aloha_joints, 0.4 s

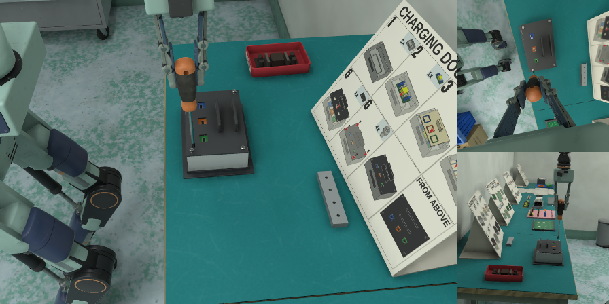R joints 35 9 20 114 -4 57 -107, 416 -118 243, 0 -1 -100, 100 6 0, 31. Torso joints 356. Base. Camera 435 -707 687, 6 67 -74, 100 -8 0
[0.607, 0.157, 0.345, 1.987, -0.073, 1.000, -1.862, 0.22, 0.356, 0.000, 0.000, 0.000]

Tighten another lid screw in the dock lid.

[0.671, 0.176, 0.410, 1.999, -0.093, 0.979, -2.361, 0.00, 0.356, 0.000, 0.000, 0.000]
